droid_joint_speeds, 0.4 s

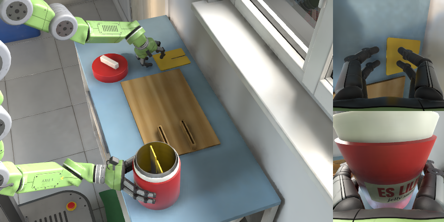R joints -21 -14 -16 82 -103 -58 -118, 431 -243 86, 93 -36 -11, -36 -93 0, 126, tips 18 -79 143, 18 75 145, -18 74 146, -18 -79 143. L joints 12 31 5 31 148 46 -7, 660 374 34, 42 31 -85, 89 1 45, 41, tips 18 28 147, 18 -29 146, -18 -28 147, -18 28 147. Torso joints 831. Base. Camera 213 -939 1169, 25 64 -73, 93 -37 -1

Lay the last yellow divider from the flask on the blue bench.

[0.00, 0.00, 0.00, 0.00, 0.00, 0.00, 0.00, 0.02, 0.000, 0.000, 0.000, 0.000, 0.000, 0.000, 0.000, 0.000, 0.000, 0.000, 0.000, 0.000, -0.11, -0.64, 0.62, 0.61, -0.03, 0.75, -0.40, 0.68, 0.000, 0.000, 0.000, 0.000, 0.000, 0.000, 0.000, 0.000, 0.000, 0.000, 0.000, 0.000, 0.000, 0.000, 0.000, 0.000]
